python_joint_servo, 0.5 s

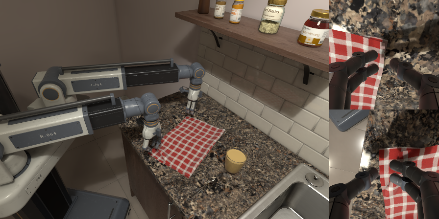R joints -32 91 95 1 -90 -32, 493 107 57, 1 2 -100, 44 90 3, 16, tips 0 -17 145, 12 16 146, -12 16 147. L joints 23 90 225 1 -90 -129, 646 420 52, 1 -1 -100, 28 96 -1, 17, tips 0 17 145, 12 -18 147, -12 -16 147. Torso joints 692. Camera 646 -485 744, -14 78 -61, 98 19 2
right.servo_j([-0.552, 1.591, 0.095, 0.013, -1.564, -0.561])
right.gripper.move(0.016)
right.move_thumb(0.000, -0.017, 0.145)
right.move_index(0.012, 0.016, 0.146)
right.move_middle(-0.012, 0.016, 0.147)
left.servo_j([0.401, 1.579, 0.225, 0.011, -1.576, -2.253])
left.gripper.move(0.017)
left.move_thumb(0.000, 0.017, 0.145)
left.move_index(0.012, -0.018, 0.147)
left.move_middle(-0.012, -0.016, 0.147)
torso.move(0.692)

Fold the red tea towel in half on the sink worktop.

right.servo_j([-0.556, 1.600, 0.099, 0.012, -1.575, -0.527])
right.gripper.move(0.018)
right.move_thumb(0.000, -0.021, 0.145)
right.move_index(0.012, 0.020, 0.146)
right.move_middle(-0.012, 0.020, 0.147)
left.servo_j([0.401, 1.589, 0.225, 0.011, -1.587, -2.253])
left.gripper.move(0.016)
left.move_index(0.012, -0.016, 0.146)
